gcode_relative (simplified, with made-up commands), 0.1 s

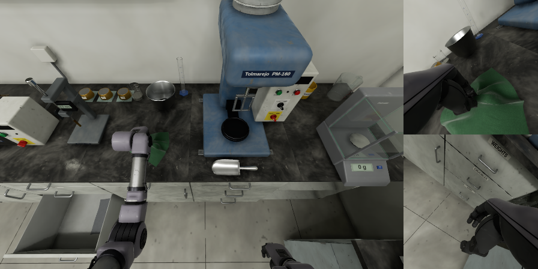R 131 -270 757, -43 0 -90, 90 0 -43, 41, tips 15 19 124, 23 75 125, 5 75 125, -11 40 66, -27 38 59. L 632 273 874, 2 -3 -100, -100 -7 -2, 0, tips 13 -34 124, 21 -48 125, 5 -47 125, -12 -43 56, -28 -40 51. Base. Head 0 57. Camera 230 0 1570, 54 0 -84, 0 -100 0

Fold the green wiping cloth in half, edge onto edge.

T1 G91 G1 X0.0 Y0.0 Z0.0 A0.0 B0.0 C0.0 S41.7
T2 G91 G1 X-0.3 Y0.9 Z-9.3 A0.6 B0.8 C-0.5 S0.0
